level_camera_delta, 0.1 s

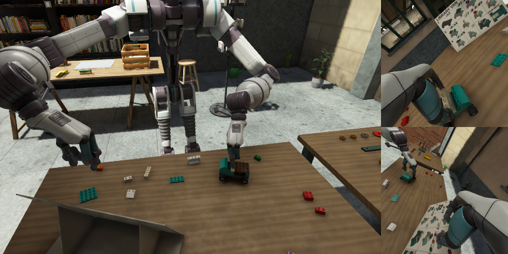R -303 405 483, 0 100 0, 96 0 -26, 26, tips 22 26 153, 22 90 155, 9 54 92. L 182 623 763, 8 100 -6, 17 5 98, 37, tips 21 -19 153, 21 -96 155, 9 -56 79. Base. Camera 723, 0 52 86, 100 1 0

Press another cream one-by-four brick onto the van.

R500500500500500500499t500500500i500500500m500500499 L500500500500500500485t502473495i503523496m500501500 B500500500
